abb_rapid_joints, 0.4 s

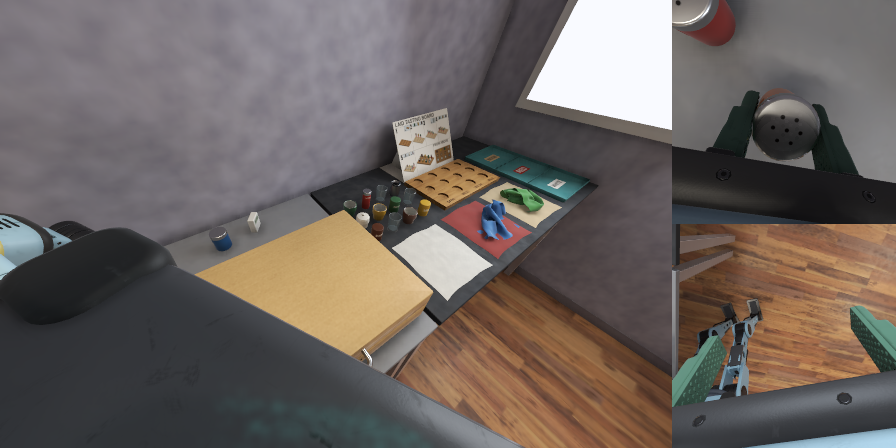R joints -15 127 26 94 124 -87 18, 409 -434 1237, 0 0 -100, 0 -100 0, 110. L joints 82 110 -113 92 72 -41 63, 163 756 894, 13 32 -94, 93 -38 0, 44. Torso joints 518. Base. Head 26 43. Camera 84 36 1448, 66 32 -68, 43 -90 0
T_ROB_R: MoveAbsJ [-15.3,127.5,26.0,93.6,124.2,-86.8,18.4], vmax, fine, tool0;
T_ROB_R: g_MoveTo 110.0;
T_ROB_L: MoveAbsJ [82.2,110.0,-112.7,92.1,72.2,-41.5,62.5], vmax, fine, tool0;
T_ROB_L: g_MoveTo 43.6;
Set_torso [518.2];
Set_base [0.0,0.0,0.0];
Set_head [25.7,43.1];

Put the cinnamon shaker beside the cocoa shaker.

T_ROB_R: MoveAbsJ [-14.6,127.2,26.0,93.8,124.1,-87.0,18.5], vmax, fine, tool0;
T_ROB_L: MoveAbsJ [81.5,109.5,-120.0,91.2,69.2,-33.9,67.9], vmax, fine, tool0;
T_ROB_L: g_MoveTo 33.6;
Set_torso [517.1];
Set_base [-0.1,0.0,0.0];
